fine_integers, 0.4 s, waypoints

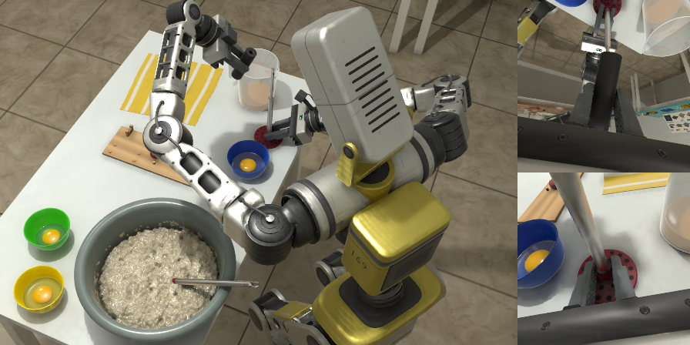R 482 -95 25, 55 67 -50, 77 -64 0, 21. L 506 -17 312, -25 -59 -77, 83 -53 14, 27. Base. Camera -449 614 1403, 48 -35 -80, -56 -83 3
48188,-9496,2540,-21724,-10264,-12562,2096,50605,-1722,31167,23165,11953,-7193,2683,0,0,0

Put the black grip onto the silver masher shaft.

48169,-9490,2548,-21725,-10262,-12559,0,49144,-6915,34461,20589,12398,-10490,4,-22,-6,3
